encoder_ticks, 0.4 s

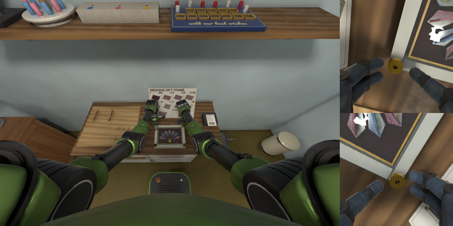R joints -14 28 50 -13 -112 -22, 566 -119 879, 4 4 -100, 82 57 6, 38, tips 0 -28 146, 12 27 146, -12 27 147. L joints -10 28 50 12 -112 22, 564 122 878, 4 2 -100, -98 -18 -5, 38, tips 0 28 145, 12 -27 147, -12 -27 146. Torso joints 794. Base. Head 0 57. Camera 126 1 1786, 53 0 -85, 0 -100 0
1887,2367,2613,1906,778,1800,38,0,-28,146,12,27,146,-12,27,147,1935,2366,2612,2187,774,2295,38,0,28,145,12,-27,147,-12,-27,146,794,0,0,2048,2047,2701

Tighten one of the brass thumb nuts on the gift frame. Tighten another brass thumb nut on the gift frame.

1834,2269,2762,1635,1011,1200,38,0,-28,146,12,28,146,-12,27,147,1990,2263,2770,2461,1008,2891,38,0,28,146,12,-27,147,-12,-28,147,794,0,0,2048,2048,2700
